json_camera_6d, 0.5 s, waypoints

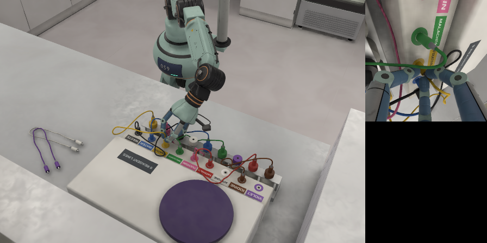R -54 53 1194, -56 77 32, -66 -18 -73, 10, tips 0 -20 146, 9 2 145, -9 1 145. Base. Camera 1027, 1 -71 -70
{"arm": {"position": [-0.054, 0.053, 1.194], "rotation": [0.499, 0.615, -0.610, -0.662, -0.183, -0.727], "gripper": 0.010, "thumb": [0.000, -0.020, 0.146], "index": [0.009, 0.002, 0.145], "middle": [-0.009, 0.001, 0.145]}, "base": [0.000, 0.000, 0.000]}

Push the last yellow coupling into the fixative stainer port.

{"arm": {"position": [-0.034, 0.023, 1.180], "rotation": [0.500, 0.615, -0.610, -0.662, -0.184, -0.727], "gripper": 0.034, "thumb": [0.000, -0.020, 0.146], "index": [0.021, 0.013, 0.147], "middle": [-0.022, 0.014, 0.147]}, "base": [0.000, 0.000, 0.000]}
